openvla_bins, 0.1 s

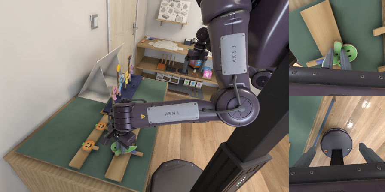R 297 -162 894, -11 82 57, 94 -10 33, 110. L -100 227 619, -11 82 57, -78 -42 45, 15. Base. Camera 1383, 11 -81 -57

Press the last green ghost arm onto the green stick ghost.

128 128 128 128 128 128 255 128 128 128 128 128 128 61 128 128 128
